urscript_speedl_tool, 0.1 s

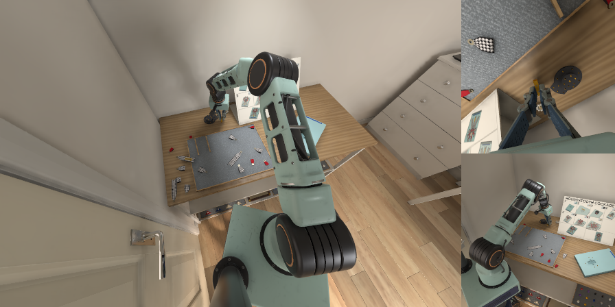R -53 679 667, 3 97 25, -99 0 11, 9. Base. Camera 730, 0 86 52, 100 0 0

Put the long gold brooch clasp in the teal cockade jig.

speedl(in_tool([-0.010, -0.001, -0.039, 0.00, 0.00, 0.00]), a=5)
rq_move(255)
set_base([0.000, 0.000, 0.00])
